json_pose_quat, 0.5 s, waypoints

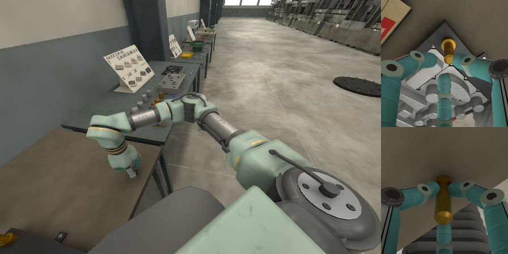R 439 14 3, 0 0 -100, -50 -87 0, 12, tips 0 -15 145, 12 7 146, -12 6 145. L 416 370 110, 1 -1 -100, 55 -84 1, 23, tips 0 20 146, 17 -10 146, -17 -10 146. Base. Camera 95 -44 494, 61 -40 -69, -55 -84 0
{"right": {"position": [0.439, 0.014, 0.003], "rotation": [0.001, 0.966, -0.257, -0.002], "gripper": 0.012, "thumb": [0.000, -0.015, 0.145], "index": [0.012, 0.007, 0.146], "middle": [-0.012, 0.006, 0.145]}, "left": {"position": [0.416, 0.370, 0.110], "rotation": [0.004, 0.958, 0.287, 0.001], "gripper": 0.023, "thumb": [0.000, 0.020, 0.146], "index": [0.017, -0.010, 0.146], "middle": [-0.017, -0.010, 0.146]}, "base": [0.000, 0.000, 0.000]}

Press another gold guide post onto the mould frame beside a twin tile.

{"right": {"position": [0.462, 0.013, 0.069], "rotation": [0.002, 0.958, -0.287, -0.002], "gripper": 0.000, "thumb": [0.000, 0.000, 0.137], "index": [-0.009, -0.006, 0.131], "middle": [0.008, -0.005, 0.132]}, "left": {"position": [0.446, 0.422, 0.118], "rotation": [0.002, 0.908, 0.419, 0.001], "gripper": 0.026, "thumb": [0.000, 0.021, 0.146], "index": [0.018, -0.010, 0.146], "middle": [-0.019, -0.010, 0.147]}}
